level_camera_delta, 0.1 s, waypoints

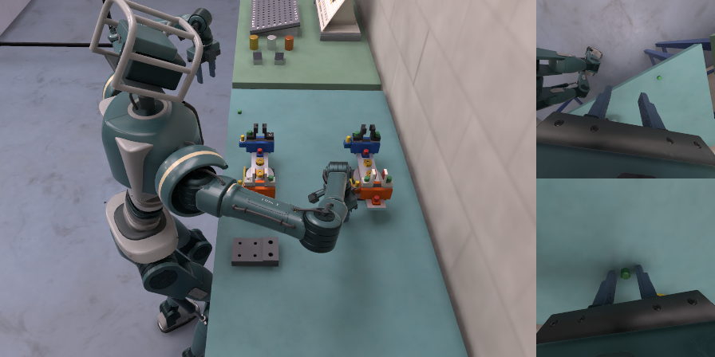R 250 1094 946, 18 98 10, -51 0 86, 34. L -205 880 1395, 1 100 0, 68 0 73, 47. Base. Camera 1110, 1 70 71, 100 -2 0

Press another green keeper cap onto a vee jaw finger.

R500500500500500500466 L500500500500501500500 B500499500
